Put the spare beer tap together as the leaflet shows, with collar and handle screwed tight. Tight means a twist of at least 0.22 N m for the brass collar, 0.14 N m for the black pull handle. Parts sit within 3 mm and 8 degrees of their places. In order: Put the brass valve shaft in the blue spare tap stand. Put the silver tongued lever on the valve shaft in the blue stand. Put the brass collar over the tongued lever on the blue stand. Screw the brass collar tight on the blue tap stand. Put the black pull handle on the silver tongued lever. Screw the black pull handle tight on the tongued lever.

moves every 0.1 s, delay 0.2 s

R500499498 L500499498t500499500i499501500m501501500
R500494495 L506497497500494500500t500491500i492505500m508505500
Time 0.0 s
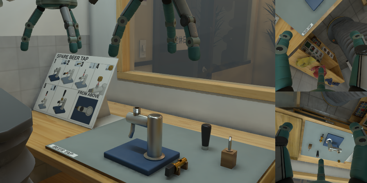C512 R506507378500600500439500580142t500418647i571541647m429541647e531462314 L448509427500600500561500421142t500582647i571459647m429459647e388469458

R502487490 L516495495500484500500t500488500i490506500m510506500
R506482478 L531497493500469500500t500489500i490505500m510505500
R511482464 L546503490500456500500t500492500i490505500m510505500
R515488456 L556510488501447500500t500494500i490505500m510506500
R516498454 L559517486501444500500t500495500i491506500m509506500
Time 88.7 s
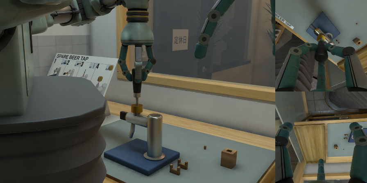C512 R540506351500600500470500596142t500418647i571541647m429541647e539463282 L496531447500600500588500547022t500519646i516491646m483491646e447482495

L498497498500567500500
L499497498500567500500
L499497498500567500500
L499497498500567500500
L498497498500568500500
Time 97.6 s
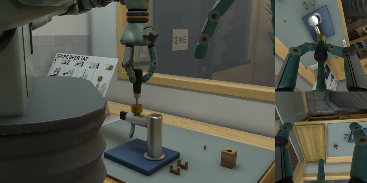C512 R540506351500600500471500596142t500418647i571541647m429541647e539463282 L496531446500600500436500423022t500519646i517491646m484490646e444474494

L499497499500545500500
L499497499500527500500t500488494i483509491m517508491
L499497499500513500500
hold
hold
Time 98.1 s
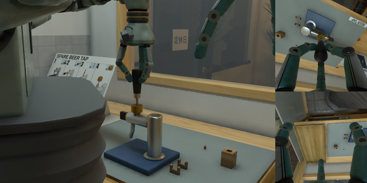C512 R540506351500600500470500596142t500418647i571541647m429541647e539463282 L496531446500600500401500483022t500519646i517491646m483490646e444471494

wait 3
L499496499
hold
hold
Lt500494497i491505496m509504496
L498497499500498500500t500499500i499500500m501500500
L498497499500494500500t500501500i501499500m499499500
L498497498501487500500t500502500i502499500m498499500
L499498498501474500500t500504499i503498499m497499499
L499498498500461500500t500505499i503498499m496498499
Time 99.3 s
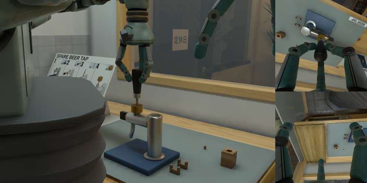C512 R540506351500600500470500596142t500418647i571541647m429541647e539463282 L496531447500600500402500480026t500520647i519489647m482489647e444471494

L500499499500449500500t500504500
L499499500500442500500m498499500e502503500
L499499499500438500500
L499499499500436500500
L499499498500435500500
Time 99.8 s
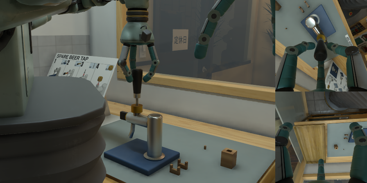C512 R540506351500600500470500596142t500418647i571541647m429541647e539463282 L496531446500600500436500423035t500525646i522487646m478487646e444473494

L500499499500435500500
L500499499500435500500
L499498499500435500500
L499498499501435500500
L498498499501436500500
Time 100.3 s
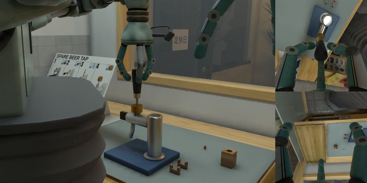C512 R540506351500600500470500596142t500418647i571541647m429541647e539463282 L496531446500600500528500404035t500526646i522487646m478487646e445475494

L498499499500436500500
L499499499500436500500
L499499499500435500500e503505500
L499499499500435500500
L499499499500435500500
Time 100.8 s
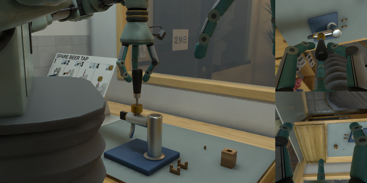C512 R540506351500600500470500596142t500418647i571541647m429541647e539463282 L496531446500600500595500470035t500526646i522487646m478487646e446479495

L499499499500435500500
L499498499500436500500
L499498499500436500500
L499499498501436500500
L499499498500435501500
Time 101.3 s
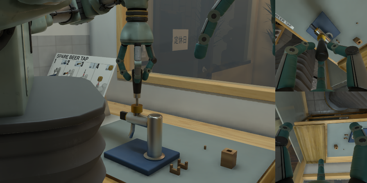C512 R540506351500600500470500596142t500418647i571541647m429541647e539463282 L496531447500600499578500563035t500526646i522487646m478487646e446482495

L499499498500435500500
L500498499500435500500
L499498499500435500500
L499499499500437500500
L499499499500445500500
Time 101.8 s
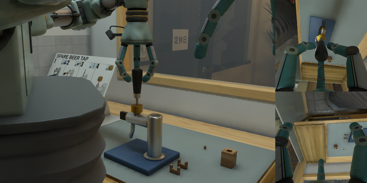C512 R540506351500600500470500596142t500418647i571541647m429541647e539463282 L496531446500600500490500600035t500526646i522487646m478487646e448486495

L500499499500457500500e503503499
L500498499500473500500
hold
hold
hold
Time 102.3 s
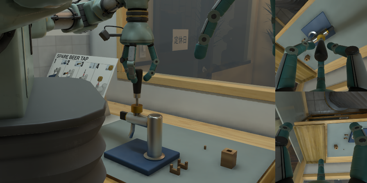C512 R540506351500600500470500596142t500418647i571541647m429541647e539463282 L496531446500600500430500571035t500526646i522487646m478487646e448489495

hold
hold
L499500499
L499501499
hold
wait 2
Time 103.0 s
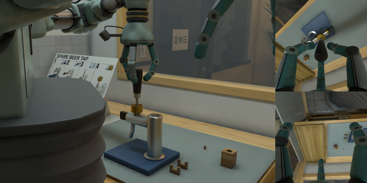C512 R540506351500600500470500596142t500418647i571541647m429541647e539463283 L496531446500600500429500570035t500526646i522487646m478487646e448489495

Lt500497500i497501500m503502500
Lt500492500i494503500m506504500
L499499498500501500500t500496499i495503499m505503499
L499499498500505500500t500498500i499501500m501501500
L499499498500514500500t500501500i499500500
L499498499500525500500t500494498i494504497m507504497
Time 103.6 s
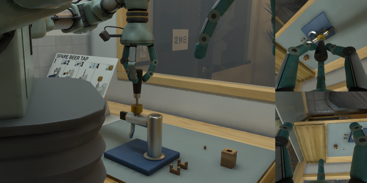C512 R540506351500600500470500596142t500418647i571541647m429541647e539463283 L496531446500600500429500571026t500521646i518489646m481489646e448489495

L499498499500540500500t500488495i486508493m515508493
L499498499500553500500
L499497499500561500500
L499497499500564500500i489507494
L499497499500565499500i488508494m515507493
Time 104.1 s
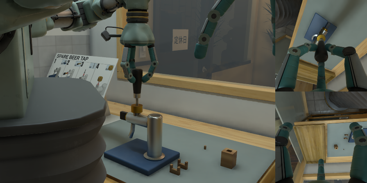C512 R540506351500600500470500596142t500418647i571541647m429541647e539463283 L496532446500600500475500597023t500519646i516490645m482491646e448487495

L499497498500565499500t500488494i486509492m517508491
L499497498500565499500t500486494i484510491m519509490
L498497498500564500500t500485493i483511490m520510489
L498497498500565500500
L498497498500565500500
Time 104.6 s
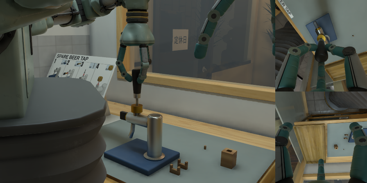C512 R540506351500600500470500596142t500418647i571541647m429541647e539463283 L496532447500600500567500575022t500519646i516490645m482491646e447484495

L498497498500565500500
L498497498500564500500
L498497498500564500500
L498497498500565500500e499488499
L498497498500565500500
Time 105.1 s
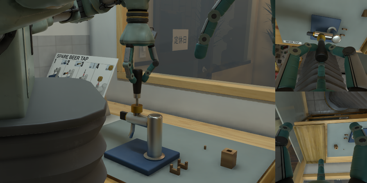C512 R540506351500600500471500596142t500418647i571541647m429541647e539463282 L496532447500600500599500486022t500519646i516491645m483491646e446480495

L498498498500565500500
L498498498500565500500
L498497498500565500500
L498497499500565500500
L498497499500565500500
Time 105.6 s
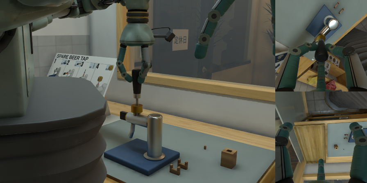C512 R540506351500600500471500596142t500418647i571541647m429541647e539463282 L496532447500600500543500410022t500519646i516491645m483491646e445476494

L498497498500565500500
L498497498500564500500
L498497498500564500500
L498497499500563500500
L498497499500557500500
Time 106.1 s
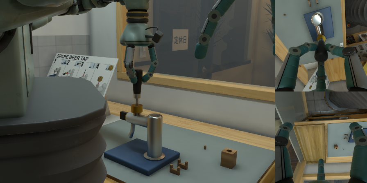C512 R540506351500600500471500596142t500418647i571541647m429541647e539463282 L496532446500600500449500414022t500519646i516490645m483491646e444474494

L498497499500549500500
L498497499500539500500i485513490m521507489
L498497499500530500500i487516490m522504489e502494498
L499497499501519500500i488518490m523503489
Li489519490m524502489
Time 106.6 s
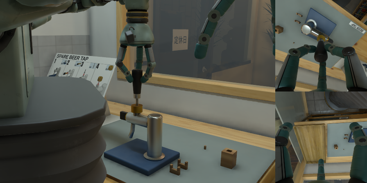C512 R540506351500600500470500596142t500418647i571541647m429541647e539463282 L496532446500600500404500473022t500518645i513486645m481495646e444472494

hold
Li490521491m525501489
hold
Li490522490m525499489
L499497499i490523490
L499496499i490524489m525498488
L499495499
L499495499500501500500i491524489m525497489
hold
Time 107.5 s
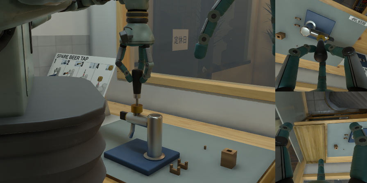C512 R540506351500600500470500596142t500418647i571541647m429541647e539463282 L496532446500600500401500484022t500518646i514486645m482495646e444471494

Lt499486493i491525489m525496489
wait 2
Lt500493497i493512495m512500495
Lt500499500i499500500m499500500
Lt500501500i501499500m499499500
L499494498t500502500i503499500m498498500
L500486498500497500500t500503499i504499499m498498499
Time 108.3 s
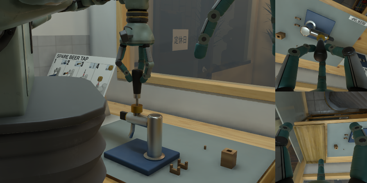C512 R540506351500600500470500596142t500418647i571541647m429541647e539463282 L496531447500600500401500484024t500519646i515485646m482494646e444471494

L499474499500492500500t500508500i508498500m494494500
L497458500500486500500t500516500i514495500m486488500
L492448503500482500500i513497501m488489501
L479448509500480500500t500509500m493493500
L465457516500479500500m498498500
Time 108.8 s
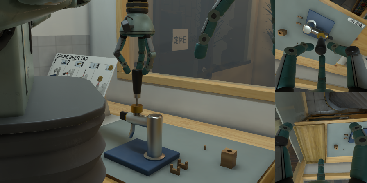C512 R540506351500600500471500596142t500418647i571541647m429541647e539463282 L496523447500600500403500476042t500529646i524482646m474488646e443467493

L453475522500479500500
L447492526500479501500i501500500
L447504527500481501500
L450508525500482501500
L460507519501485501500
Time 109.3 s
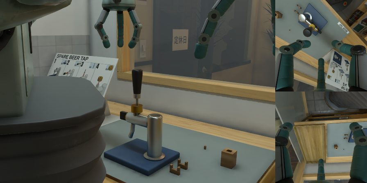C512 R540506351500600500470500596142t500418647i571541647m429541647e539463282 L482508454501600500415501447059t500538646i532481647m467481646e426466495

L470504513501489501500
L483502507501494501500
L492500502
hold
hold
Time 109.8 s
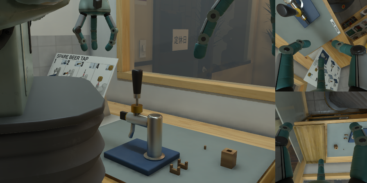C512 R540506351500600500470500596142t500418647i571541647m429541647e539463282 L465511463501600500428500431060t500538646i533481647m467481646e410478497

L499499499500500500500
hold
hold
hold
hold
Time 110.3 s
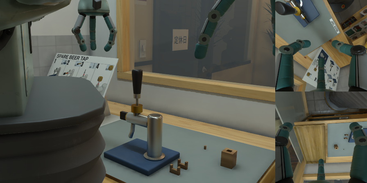C512 R540506351500600500471500596142t500418647i571541647m429541647e539463283 L465511463500600500428500430060t500538646i533481647m467481646e409478497

hold
hold
hold
hold
hold
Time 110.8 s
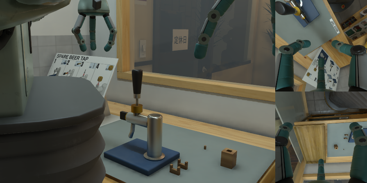C512 R540506351500600500470500596142t500418647i571541647m429541647e539463283 L465511463500600500428500430060t500538646i533481647m467481646e409478497

hold
hold
hold
hold
hold
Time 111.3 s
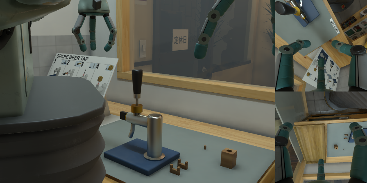C512 R540506351500600500470500596142t500418647i571541647m429541647e539463283 L465511463500600500428500430060t500538646i533481647m467481646e409478497

done
